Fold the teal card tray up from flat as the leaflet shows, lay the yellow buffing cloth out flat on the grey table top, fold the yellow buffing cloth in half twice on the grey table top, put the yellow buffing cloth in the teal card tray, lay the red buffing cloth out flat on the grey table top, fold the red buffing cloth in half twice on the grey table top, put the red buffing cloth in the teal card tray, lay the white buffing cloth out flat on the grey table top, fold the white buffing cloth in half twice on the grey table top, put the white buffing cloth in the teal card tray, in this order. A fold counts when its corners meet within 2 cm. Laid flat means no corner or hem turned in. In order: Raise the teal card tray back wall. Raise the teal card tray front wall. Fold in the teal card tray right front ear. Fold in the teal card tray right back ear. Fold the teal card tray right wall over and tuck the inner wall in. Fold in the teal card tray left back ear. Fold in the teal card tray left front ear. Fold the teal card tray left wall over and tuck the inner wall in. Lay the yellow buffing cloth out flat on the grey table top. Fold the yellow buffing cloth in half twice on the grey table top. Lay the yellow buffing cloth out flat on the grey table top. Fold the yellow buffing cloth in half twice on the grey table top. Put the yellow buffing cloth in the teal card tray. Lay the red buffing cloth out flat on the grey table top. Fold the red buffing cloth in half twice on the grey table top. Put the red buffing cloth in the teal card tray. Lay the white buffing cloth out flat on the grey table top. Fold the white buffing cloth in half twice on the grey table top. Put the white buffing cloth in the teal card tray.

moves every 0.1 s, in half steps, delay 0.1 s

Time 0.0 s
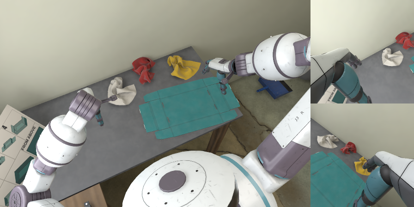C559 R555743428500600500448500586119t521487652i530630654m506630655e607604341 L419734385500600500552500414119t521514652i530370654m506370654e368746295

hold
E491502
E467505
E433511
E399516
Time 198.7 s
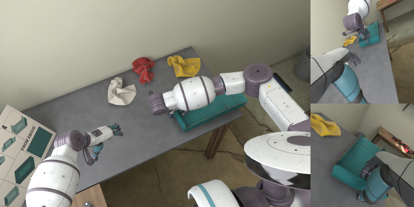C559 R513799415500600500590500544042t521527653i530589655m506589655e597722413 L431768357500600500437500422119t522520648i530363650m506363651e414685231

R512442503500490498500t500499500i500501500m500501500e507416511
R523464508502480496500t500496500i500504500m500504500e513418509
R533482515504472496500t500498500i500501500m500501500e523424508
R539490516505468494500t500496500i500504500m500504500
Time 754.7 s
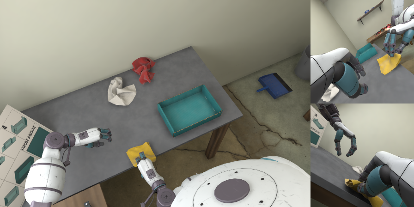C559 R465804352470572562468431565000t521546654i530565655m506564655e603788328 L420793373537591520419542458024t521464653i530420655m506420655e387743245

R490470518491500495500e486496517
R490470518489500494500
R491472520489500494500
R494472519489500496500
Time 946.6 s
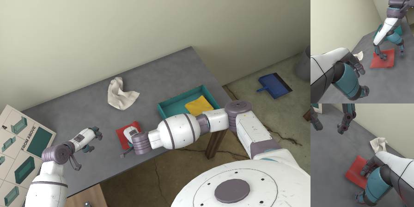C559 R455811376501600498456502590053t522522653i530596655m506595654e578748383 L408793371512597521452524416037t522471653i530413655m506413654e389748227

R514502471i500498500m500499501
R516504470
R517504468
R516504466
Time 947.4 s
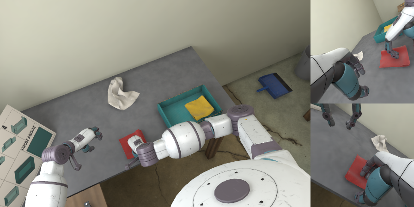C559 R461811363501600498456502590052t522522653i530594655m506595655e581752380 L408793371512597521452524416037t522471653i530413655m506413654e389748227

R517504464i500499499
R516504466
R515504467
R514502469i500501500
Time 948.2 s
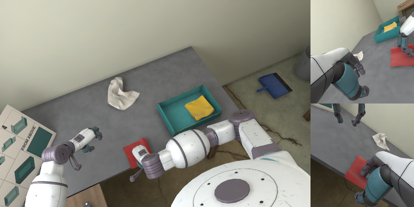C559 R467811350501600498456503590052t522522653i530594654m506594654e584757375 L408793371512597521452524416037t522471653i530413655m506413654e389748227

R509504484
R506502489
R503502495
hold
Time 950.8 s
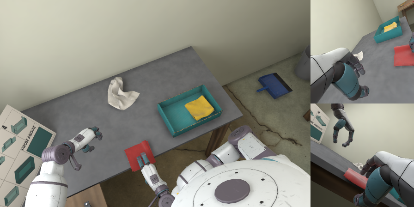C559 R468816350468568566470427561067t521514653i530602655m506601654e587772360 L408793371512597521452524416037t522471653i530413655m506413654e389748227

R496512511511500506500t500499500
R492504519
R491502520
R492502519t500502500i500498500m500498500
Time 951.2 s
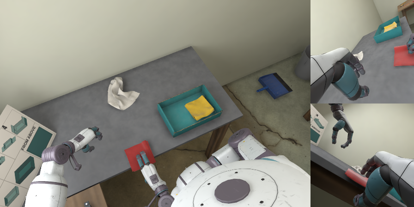C559 R467817353466564569472423558069t521513653i530603655m506602654e587773359 L408793371512597521452524416037t522471653i530413655m506413654e389748227

R494498511i500499500m500499500
Rt501505500i500497500m500498500
R500496500t500502500m500497500
R500496500t500504500i500495500m500495500
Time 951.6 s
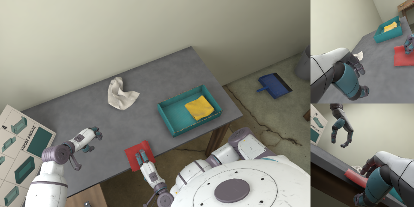C559 R466817355466564569472423558063t521517653i530600655m506600655e587772360 L408793371512597521452524416037t522471653i530413655m506413654e389748227

R499494497t500504500i500495500m500495500
R500494496i500495500m500495500
R502494496t500504500i500495500m500495500
R502494496t500504500i500495500m500495500
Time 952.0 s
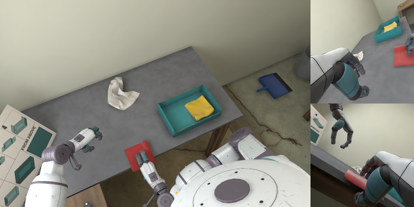C559 R466816354466564569472423558053t522521653i530595655m506594655e587772360 L408793371512597521452524416037t522471653i530413655m506413654e389748227

R502494496t500504500i500495500m500495500
R502494496t500504500i500495500m500495500
R502496496t500504500i500495500m500496500
R502496496t500505500i500495500m500496500
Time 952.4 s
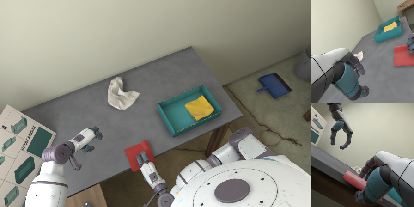C559 R467815353466564569472423558042t522525653i530588655m506588655e587772360 L408793371512597521452524416037t522471653i530413655m506413654e389748227

R503496495t500505500i500496500m500496500
R503496495t500505500i500496500m500495500
R503496495t499505500i500496500m500495500
R502496496t499505500i500495500m500495500
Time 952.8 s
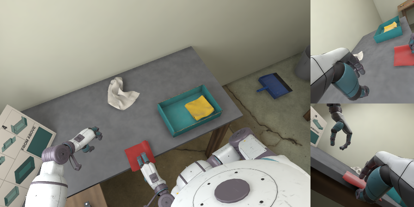C559 R467814352466564569472423558031t522531654i530582655m506582655e587772360 L408793371512597521452524416037t522471653i530413655m506413654e389748227

R501498494t500505500i500494500m500495500
R501498494t500505500i500494500m500495500
R501498494t500505500i500494500m500495500
R503496495t500506500i500494500m500495500e511510488
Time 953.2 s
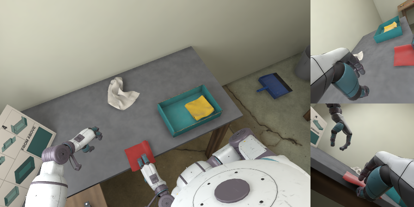C559 R467813351466564569472423558016t521538654i530574655m506575655e587773359 L408793371512597521452524416037t522471653i530413655m506413654e389748227

R503496495t500506500i500494500m500495500
R503498495t500506500i500494500m500495500
Rt500506500i500493500m500495500
Rt500506500i500493500m500495500
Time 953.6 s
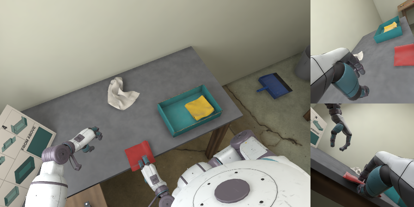C559 R468812350466564569472423558004t522544654i530568655m506569655e589774358 L408793371512597521452524416037t522471653i530413655m506413654e389748227

Rt500507500i500493499m500494500
Rt500507499i500495498m500494499
Ri499493498m500498499
Rt500511497i499491497m500497498
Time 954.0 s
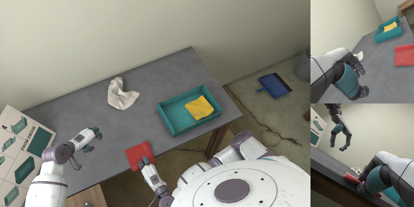C559 R468812350466564569472423558000t521545655i530566656m506565656e589774358 L408793371512597521452524416037t522471653i530413655m506413654e389748227

Rt501515495i499489496
Rt501516495i499488496m500495498
hold
hold
hold
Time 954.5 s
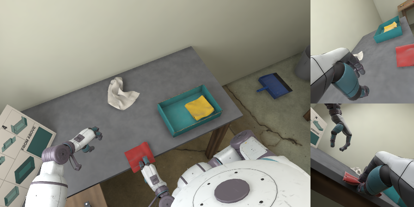C559 R468812350466564569472423558000t521544655i529564655m506566655e589774358 L408793371512597521452524416037t522471653i530413655m506413654e389748227

R500488504495500497500
R498474508489500494500
R496458511484502491500
R496448511479502489500e500482521
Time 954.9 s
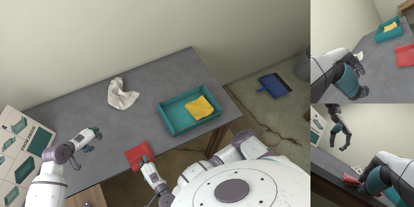C559 R468809351468569565470427562000t521544655i529564655m506566655e590773359 L408793371512597521452524416037t522471653i530413655m506413654e389748227

R496444516477500488500
R496446520474500488500
R497446526474500488500e498474529
R496444528476500489500
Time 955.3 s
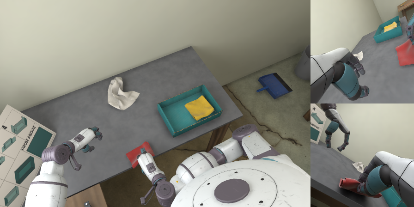C559 R467799354475582552465442574000t521544655i529564655m506565655e590769363 L408793371512597521452524416037t522471653i530413655m506413654e389748227

R496446528476500489500
R499448527474500488500e494472528
R503448531475500487500
R509448539477500488500
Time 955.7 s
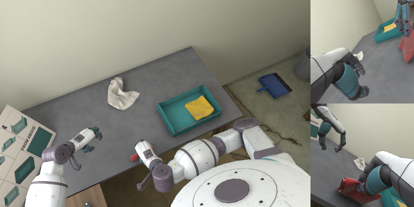C559 R467788359482591537461459582000t521544655i529564655m506565655e590763369 L408793371512597521452524416037t522471653i530413655m506413654e389748227

R514448546477500488500
R517448552476500489500e513458534
R517450552476500489500
R519452553476500489500
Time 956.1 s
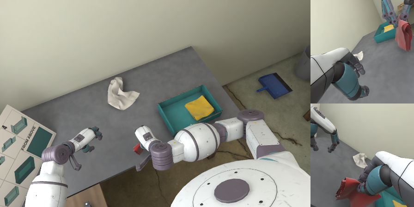C559 R471777369490597521458477588000t521544655i529564655m506565655e592756376 L408793371512597521452524416037t522471653i530413655m506413654e389748227

R520454552474500488500
R523458554477502488500e515458526
R525470555481502490500
R530478557484500491500
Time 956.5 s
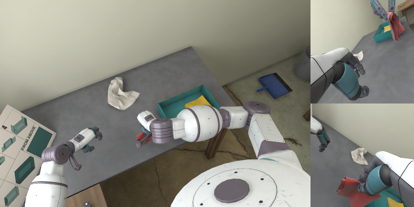C559 R475768379498600504457496590000t521544655i529564655m506565655e595748382 L408793371512597521452524416037t522471653i530413655m506413654e389748227

R534488559485500494500
R535488562485500494500
R537490561486500492500e537468511
R537490561486500492500
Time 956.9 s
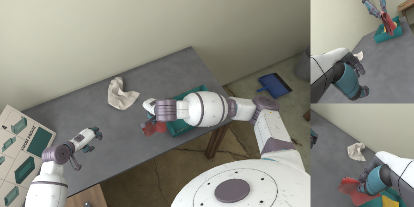C559 R483766391504600492457509590000t521544655i529564655m506565655e602742384 L408793371512597521452524416037t522471653i530413655m506413654e389748227

R537492561486500492500
R538494559485500494500
R538492559485500494500
R541492563488500493500
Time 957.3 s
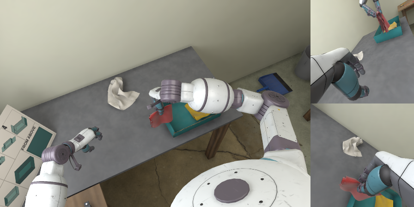C559 R491764403509598482458520588000t521544655i529564655m506565655e609736386 L408793371512597521452524416037t522471653i530413655m506413654e389748227

R538492564488500493500
R536496563488502493500e516474509
R533500561489502494500
R533504561491500495500
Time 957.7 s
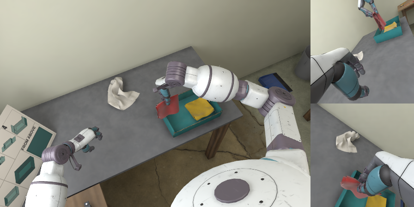C559 R499763416513595472459531586000t521544655i529564655m506565655e613731387 L408793371512597521452524416037t522471653i530413655m506413654e389748227

R532508563493500496500
R531510560495500497500
R526512548496500498500
R519508536498500499500
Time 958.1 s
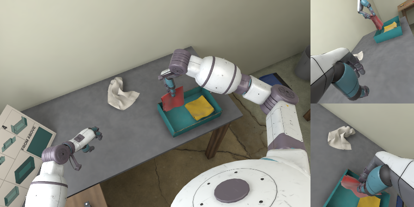C559 R506765428516593467460536584000t521544655i529564655m506565655e615728388 L408793371512597521452524416037t522471653i530413655m506413654e389748227

R510504519498500499500
hold
R500500500
hold
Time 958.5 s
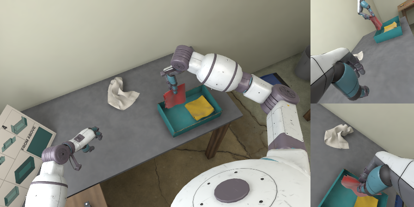C559 R508765432516593466460538584000t521544655i529564655m506565655e615728388 L408793371512597521452524416037t522471653i530413655m506413654e389748227

hold
hold
hold
hold
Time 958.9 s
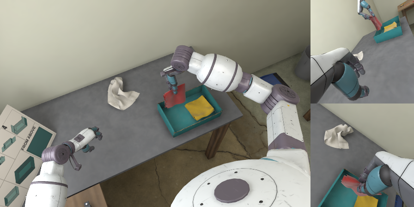C559 R508765432516593466460538584000t521544655i529564655m506565655e615728388 L408793371512597521452524416037t522471653i530413655m506413654e389748227

hold
hold
hold
hold
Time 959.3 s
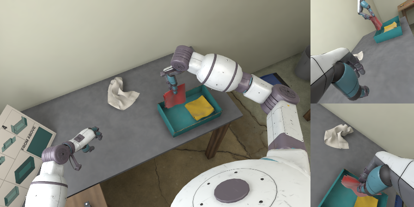C559 R508765432516593466460538584000t521544655i529564655m506565655e615728388 L408793371512597521452524416037t522471653i530413655m506413654e389748227

hold
hold
hold
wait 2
R499506502504500502500
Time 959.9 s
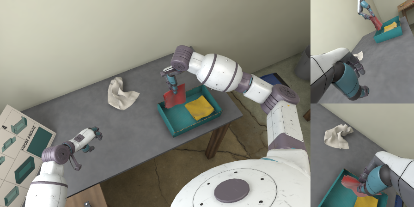C559 R508765432516593466460538584000t521544655i529564655m506565655e615728388 L408793371512597521452524416037t522471653i530413655m506413654e389748227

R500510504507500504500
R499518506511500506500
R498524508514500508500
R497528510517498507500
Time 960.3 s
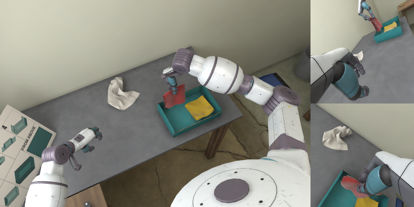C559 R507768433514595472459531586000t521544655i529564655m506565655e617729387 L408793371512597521452524416037t522471653i530413655m506413654e389748227

R499528511517498507500
R497526510516500509500
R496528507514500508500
R497526505514500508500
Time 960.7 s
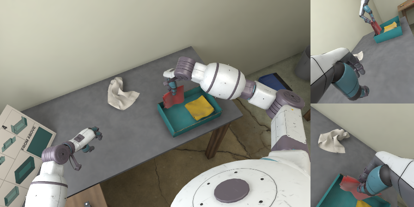C559 R507774435509598483457519588000t521544655i529564655m506565655e621731384 L408793371512597521452524416037t522471653i530413655m506413654e389748227

R499528506514500508500e521506486
R500528504514500508500
R501528503512500507500
R500532500511500506500
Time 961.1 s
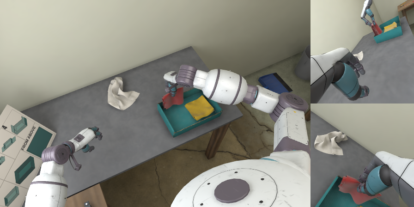C559 R506781437504600493456507590000t521544655i529564655m506565655e626734380 L408793371512597521452524416037t522471653i530413655m506413654e389748227

R500530500511500506500
R503530495509500505500
R506524489507500504500
R507518488505500503500
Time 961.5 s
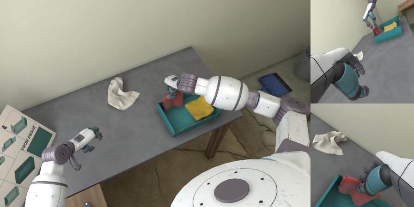C559 R506787436500600500456500590000t521544655i529564655m506565655e629736377 L408793371512597521452524416037t522471653i530413655m506413654e389748227

R506512489505500503500
hold
hold
hold
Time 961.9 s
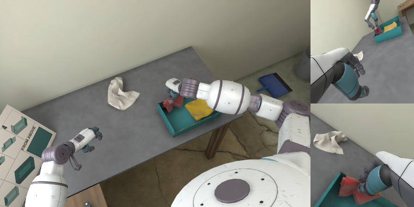C559 R507788435499600502456498590000t521544655i529564655m506565655e630737376 L408793371512597521452524416037t522471653i530413655m506413654e389748227

hold
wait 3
R501500494
R505500487
R510500478503500499500
